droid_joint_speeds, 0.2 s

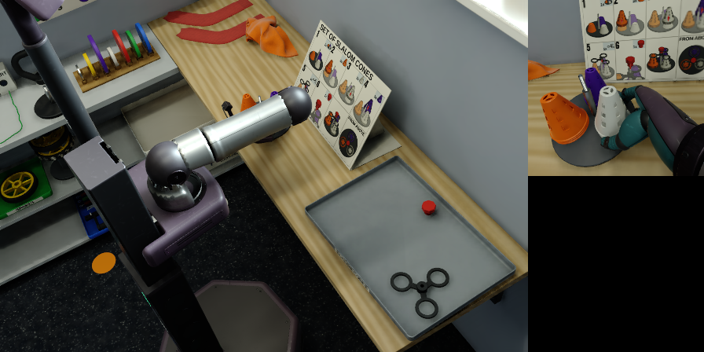R joints 10 90 44 114 9 -75 3, 480 259 30, 34 57 -74, 89 -45 7, 70, tips 16 4 125, 24 87 125, 6 90 125, -10 41 60, -21 40 55. Torso joints 782. Base. Camera -191 -992 1434, 29 58 -76, 79 -60 -16

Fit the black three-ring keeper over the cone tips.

[0.00, 0.00, 0.00, 0.00, 0.00, 0.00, 0.00, 0.29, 0.002, -0.025, 0.002, 0.000, 0.014, 0.000, 0.000, 0.012, 0.000, 0.000, 0.000, 0.000, 0.000, 0.000, 0.000, 0.000, 0.000, 0.000, 0.00]
